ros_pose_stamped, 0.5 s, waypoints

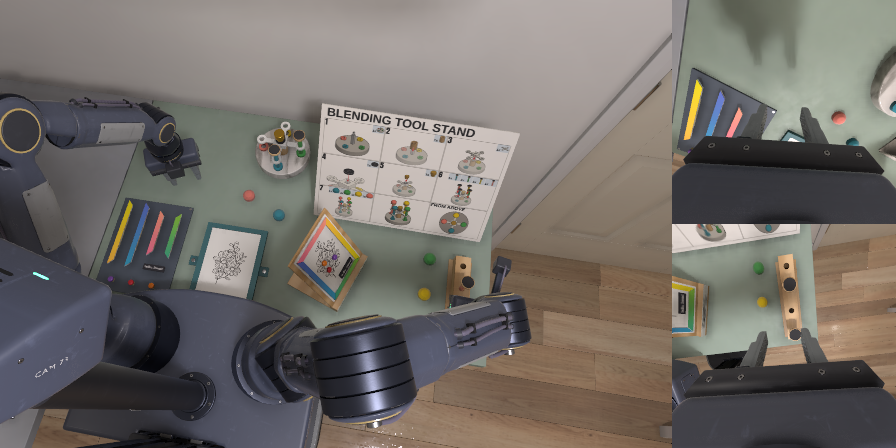R 214 -503 195, 26 -1 -97, -4 -100 0, 47. L 446 166 94, 0 0 -100, 44 -90 0, 48. Base. Camera -9 -276 1105, 36 6 -93, 17 -99 0
right_pose: {position: {x: 0.2136, y: -0.5025, z: 0.1954}, orientation: {x: 0.991, y: -0.018, z: 0.131, w: 0.002}}
right_gripper: {position: 0.0475}
left_pose: {position: {x: 0.4456, y: 0.1657, z: 0.0937}, orientation: {x: 0.975, y: 0.224, z: 0.001, w: 0.000}}
left_gripper: {position: 0.0476}
base: {forward: 0.0000, left: 0.0000, turn_left: 0.000}

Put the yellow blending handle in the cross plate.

right_pose: {position: {x: 0.1956, y: -0.5256, z: 0.1454}, orientation: {x: 0.991, y: -0.001, z: 0.131, w: -0.001}}
left_pose: {position: {x: 0.4454, y: 0.1658, z: 0.0938}, orientation: {x: 0.975, y: 0.224, z: 0.001, w: 0.000}}
base: {forward: 0.0002, left: 0.0001, turn_left: 0.000}
